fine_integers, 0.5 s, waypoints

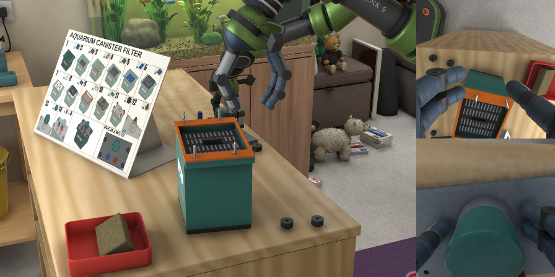R 610 -429 30, -1 0 -100, -42 91 1, 71, tips 0 -44 146, 12 44 147, -12 44 147. L 617 184 324, 0 0 -100, 96 26 0, 40, tips 0 30 146, 12 -28 146, -12 -28 147. Base. Camera 736 1124 672, -5 -91 -40, -100 6 -2
60982,-42866,3005,6723,-30631,-70,7128,0,-4435,14591,1151,4405,14692,-1151,4400,14706,61726,18404,32350,19057,24975,6,4007,0,2950,14578,1151,-2766,14646,-1151,-2767,14657,0,0,0

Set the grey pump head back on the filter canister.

61150,-42955,3266,6706,-30630,-52,7127,0,-4375,14587,1151,4436,14693,-1151,4431,14707,61735,18415,32342,19058,24978,1,4073,0,2990,14558,1151,-2839,14649,-1152,-2825,14658,6,5,-2
